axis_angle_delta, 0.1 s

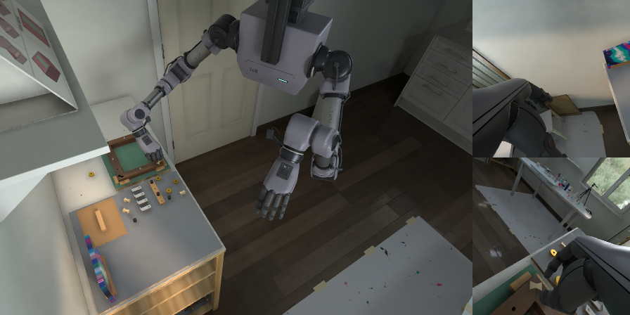R 331 -403 77, 1 5 -100, 18 98 5, 8, tips 15 30 124, 22 63 126, 5 43 74, -11 40 66, -27 38 59. L 520 208 436, 0 0 -100, -100 0 0, 96, tips 15 12 123, 26 -105 124, 5 -106 125, -16 -106 122, -40 -102 103. Base. Camera 1032 306 1142, -63 -26 -73, -46 88 8

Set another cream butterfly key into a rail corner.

right position: 1.3 3.4 1.7; rotation: 0.01 0.00 -1.00 8.3; gripper: 0.9; thumb: 0.0 -0.1 0.0; index: 0.0 0.1 0.0; middle: 0.0 0.0 -0.1; ring: 0.0 0.0 0.0; little: 0.0 0.0 -0.1
left position: 0.0 0.0 0.0
base: 0.0 0.0 0.0
